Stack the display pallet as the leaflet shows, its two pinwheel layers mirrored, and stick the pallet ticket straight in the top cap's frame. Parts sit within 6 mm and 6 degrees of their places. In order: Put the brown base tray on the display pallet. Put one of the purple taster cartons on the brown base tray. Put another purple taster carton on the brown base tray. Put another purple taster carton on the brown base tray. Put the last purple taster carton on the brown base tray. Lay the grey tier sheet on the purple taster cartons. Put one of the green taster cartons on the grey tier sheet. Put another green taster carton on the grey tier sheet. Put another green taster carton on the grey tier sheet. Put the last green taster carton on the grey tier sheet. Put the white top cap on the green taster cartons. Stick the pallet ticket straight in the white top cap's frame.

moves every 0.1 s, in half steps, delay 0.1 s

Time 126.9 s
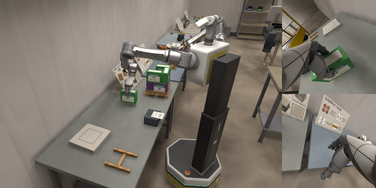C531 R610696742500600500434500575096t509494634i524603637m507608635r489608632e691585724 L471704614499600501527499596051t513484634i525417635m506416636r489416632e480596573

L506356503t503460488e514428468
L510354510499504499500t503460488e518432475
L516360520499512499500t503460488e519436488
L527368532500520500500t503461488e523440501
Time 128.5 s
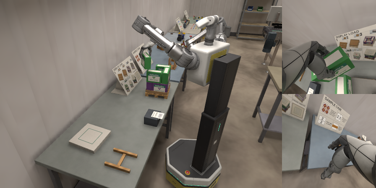C531 R610697742500600500434500575096t509494634i524603637m507608635r489608632e691585724 L514644669500600499599500514051t513484634i525417635m506416636r489416632e504562603

L568496584501554499500t502461489e531508553
L555514567503544497500t502461489e521516546
L531528536504528499500t502461489e508524531
L510530510t502461489e498522518
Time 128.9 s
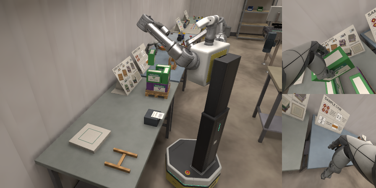C531 R610697742500600500434500575096t509494634i524603637m507608635r489608632e691585724 L529647687500600499597500476051t513484634i525417635m506416636r489416632e509564612

L500520494t502461489e495516510
L497502494501500499500t502461488e498508504
Lt502461488e500502503
Lt501461489
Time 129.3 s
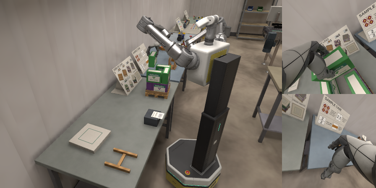C531 R610697742500600500434500575096t509494634i524603637m507608635r489608632e691585724 L528650686500600500597500475051t513484634i525417635m506416636r489416632e508566613

Lt501461489
L497496494t501461489
L492508491t501461489
L489526488503500500500t501461489
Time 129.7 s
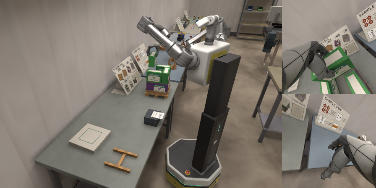C531 R610697742500600500434500575096t509494634i524603637m507608635r489608632e691585724 L528651686500600500597500475051t513484634i525417635m506416636r489416632e508566613

L490552490t501461489
L496570490t501461489
L503574489t501461489
L507566487t501461489
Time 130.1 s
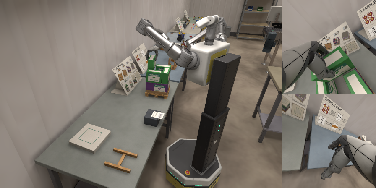C531 R610697742500600500434500575096t509494634i524603637m507608635r489608632e691585724 L526664685500600501597500475051t513484634i525417635m506416636r489416632e506574616

L509556486t501461489
L508548485t501461489r500506499
L503538489t501461489
L499530493t500461489
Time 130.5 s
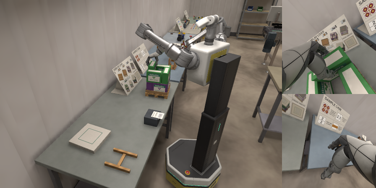C531 R610697742500600500434500575096t509494634i524603637m507608635r489608632e691585724 L528677683500600501597500475051t513484634i525417635m506416636r489416632e505581620

L499522496t500461489
L502516496t500461489
L503504494t500461489
Lt500461489m500513497
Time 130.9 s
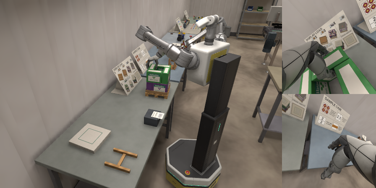C531 R610697742500600500434500575096t509494634i524603637m507608635r489608632e691585724 L528682683500600501597500475051t513483634i525417635m506416636r489416632e505583621

L502498496t500461489
Lt500461489
Lt500461489
L501496499t500461489
L501496499500502500500t500461489
L501496499t500461489
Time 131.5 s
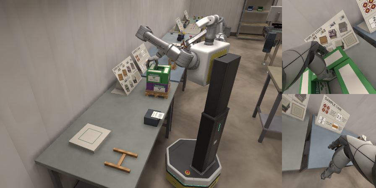C531 R610697742500600500434500575096t509494634i524603637m507608635r489608632e690585724 L528682683500600501597500475051t513483634i525417635m506416636r489416632e505584621

L501496499t500461489
Lt499461489
Lt499461489
Rt500497500i501508498m500503500r500504500 L501502499t499470493i499517497m500510498r500505499
Rt499496499i501509497m500505500r500505500 L501500499t499490499i500506500m500503500r500502500
L500498497t500501500i500499500m500499500r500499500
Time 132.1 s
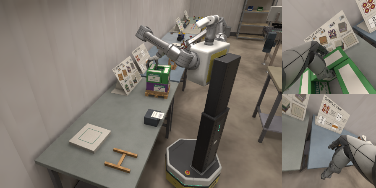C531 R610696742500600500434500575100t509492634i525606637m507610635r489610632e691585724 L528682683500600501597500474051t513484634i525416635m506416636r488416631e505584621

L500496497
Li500499500m500499500r500499500
Lt500500499r500499500
R500494497 L500494497t500502500i500498500m500497500r500497500e506496503
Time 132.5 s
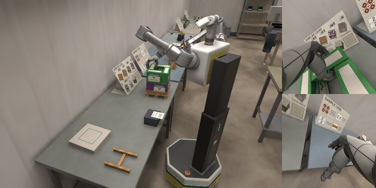C531 R610697742500600500434500575104t509490633i525607636m507613635r489613632e691585724 L528682683500600501597500474056t513486634i525414636m506414636r488414632e505584621

R502476496 L499484499t499507499i500494499m500494499r500494500
R500454494 L499472499t499508500i500490500m500491499r500491500
R483438488 L500456494t499508500i500489500m500490499r500490500
R460436480499502501500 L499444493t499507500i500489500m500490500r500489500
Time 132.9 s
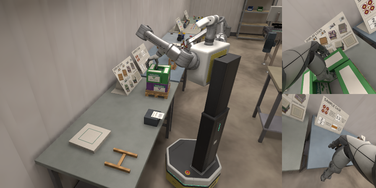C531 R610691742500600500434500575104t509490633i525607636m507613635r489613632e693581722 L528678684500600501597500474070t512492633i525406635m506407635r488407632e506580620

R429450468499504501500 L479434489501504499500t499508500i500490500m500490500r500489500
R401466459497506503500 L457434486501510499500t498509500i500490500m500490500r500489499
R378470453496506501500e378484522 L431458480503518497500t498510500i500493500m500489500r500490499
R370468452497508503500e368482514 L412490473503522497500t499509500i500496500m500492500r500492500
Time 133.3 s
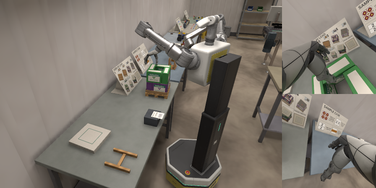C531 R594682735498600499437500577104t509490633i525607636m507613635r489613632e677577725 L523665682501600502595500469094t510503634i525392635m506394635r488393631e501573608

R370466452497508503500e371486506 L403512470506524497500i500496500
R376468450498508504500e377492498 L408520469506524497500
R381468450498506504500e381494491 L412518471506522497500
R381470450497506506500e382496485 L410516472504522499500
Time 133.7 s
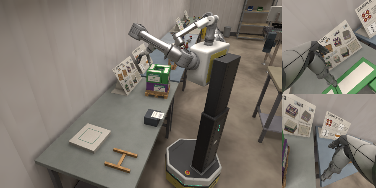C531 R564675724496600496442501581104t509490633i525607636m507613635r489613632e652574724 L501668676504600505588499452104t509510633i525389635m506388635r488387632e490577590

R377468451497506506500 L406514473506524497500
R375470452497508506500 L405516472504524496500
R376472450498508504500 L407518472504522496500
R380472448498506504500 L414516476506520497500
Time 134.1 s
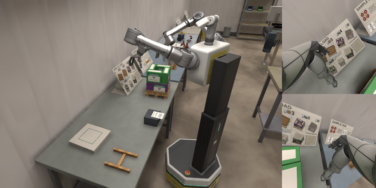C531 R538669714494600494447501584104t509490633i525607636m507613635r489613632e628574719 L482672671507600506578498438104t509510633i525389635m506388635r488387632e484582574

R393474450497506506500 L426512479506518497500
R408476458497506506500e418512459 L440506483503516497500
R434482468 L458504487501512499500e495518483
R458486479501502504500 L475504494503508500500
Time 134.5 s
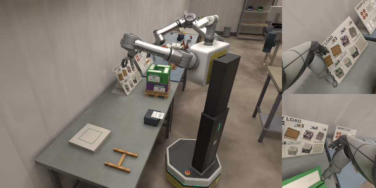C531 R518664705492599493450502586104t509490633i525607636m507613635r489613632e612576711 L468674667510599507570498429104t509510633i525389635m506388635r488387632e482586566

R482492492500502503500 L492502497
hold
hold
L503498500
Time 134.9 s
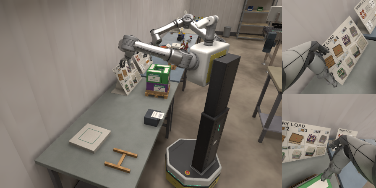C531 R515664704491599493450502587104t509490633i525607636m507613635r489613632e609576709 L467675666510599508569499428104t509510633i525389635m506388635r488387632e482587565

hold
hold
hold
R506498500 L506496500
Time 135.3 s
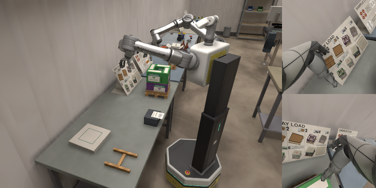C531 R515664704491599493450502587104t509490633i525607636m507613635r489613632e609576709 L466675666510599508569499428104t509510633i525389635m506388635r488387632e482587565

hold
hold
L506498500
hold
B500502501
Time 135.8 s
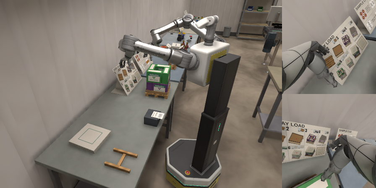C531 R515664704491599493450502587104t509490633i525607636m507613635r489613632e610576709 L467675667510599508569499428104t509510633i525389635m506388635r488387632e482587565

B499507504
B498515509
B496523515
B495531520
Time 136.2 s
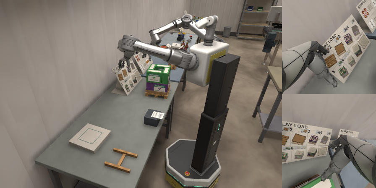C531 R508664696491599492448502585104t509490633i525607636m507613635r489613632e603576705 L460675657509599508571499430104t509510633i525389635m506388635r488387632e479587557

B494538525
B493545529
B492551533
B491556537
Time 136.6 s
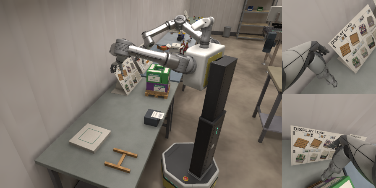C531 R489664673491599492442502581104t509490633i525607636m507613635r489613632e582576688 L444675631509599508576499435104t509510633i525389635m506388635r488387632e470587531

B489560540
B488563542
B488565543
R504496499 B489567544
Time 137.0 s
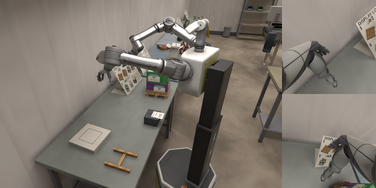C531 R460664629493599491431502573104t509490633i525607636m507613635r489613632e554576660 L422675581508599510584499446104t509510633i525389635m506388635r488387632e461587491

B488567544
B488566543
B489564542
L507496502500500500500 B490562541
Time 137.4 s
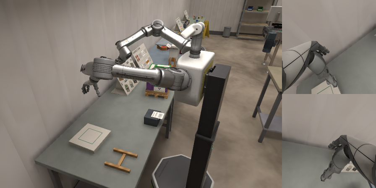C531 R441664591494599490424502565104t509490633i525607636m507613635r489613632e528576628 L408675539507599511590499456104t509510633i525389635m506388635r488387632e457587449

B490558538
B490553535
R506498503 B492548531
B493541527
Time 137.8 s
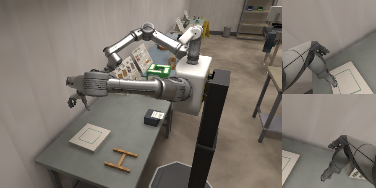C531 R426663549495599490417502556104t509490633i525607636m507613635r489613632e510576599 L399675494506599512594499466104t509510633i525389635m506388635r488387632e457587414

B495534523
R503500506499500501500 B496527518
L504496504 B497519512
R504498504 B498511507
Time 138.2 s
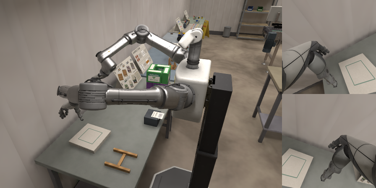C531 R421664533495599489415501552104t509490633i525607636m507613635r489613632e502576584 L397675477505599512595499470104t509510633i525389635m506388635r488387632e459587396

hold
hold
hold
hold
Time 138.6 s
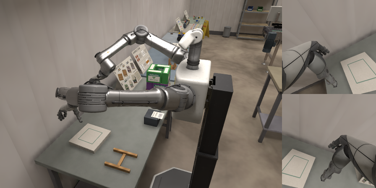C531 R421664532495599489414502552104t509490633i525607636m507613635r489613632e501576582 L397675475505599511596499471104t509510633i525389635m506388635r488387632e459587394

hold
hold
hold
hold
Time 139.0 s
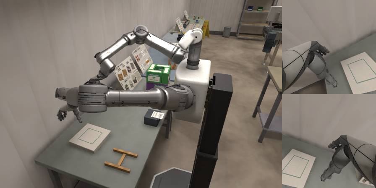C531 R421663531495599489414501552104t509490633i525607636m507613635r489613632e501576582 L397675474505599512596499471104t509510633i525389635m506388635r488387632e459587393

hold
R503516500 L501512499
R502538496 L500528494
R502564496 L502550493
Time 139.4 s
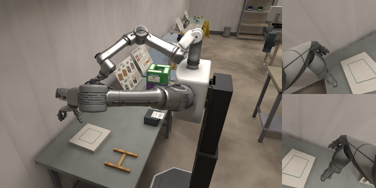C531 R421667531495599489414501552104t509490633i525607636m507613635r489613632e500578582 L396677474505599511596499471104t509510633i525389635m506388635r488387632e459589394

R500584497 L502564496
R501602499 L503584497
R504612499 L503596497
R504616499 L506602497e476556530
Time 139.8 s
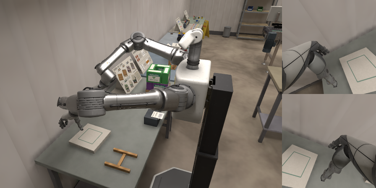C531 R420687530495599489414502552104t509490633i525607636m507613635r489613632e495590579 L396694473505599511596498471104t509510633i525389635m506388635r488387632e455597396

R506618500 L507602499
R504618499 L506598500
R504614499 L504592502
R506602497 L504580502
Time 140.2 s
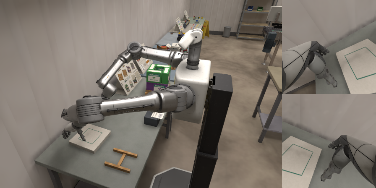C531 R421715530496599489414502552104t509490633i525607636m507613635r489613632e490607575 L396717473506599512596498471104t509510633i525389635m506388635r488387632e452609402

R506586500 L506568500
R504564502 L507548499
R504544502 L506532497
R503520503 L506514500
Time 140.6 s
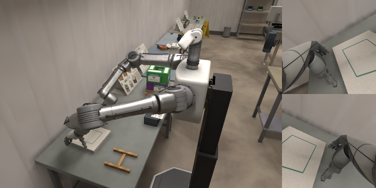C531 R421727530495599489414502552104t509490633i525607636m507613635r489613632e489618572 L397727473505599512596498471104t509510633i525389635m506388635r488387632e451617404

hold
hold
L503496500500498500500
hold
hold
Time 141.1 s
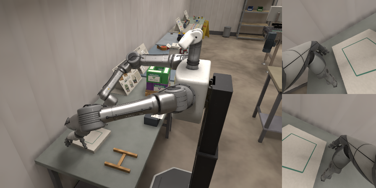C531 R421728530495599489414501552104t509490633i525607636m507613635r489613632e489619572 L397727472505599512596498471104t509510633i525389635m506388635r488387632e451618404

hold
hold
R504498499
hold
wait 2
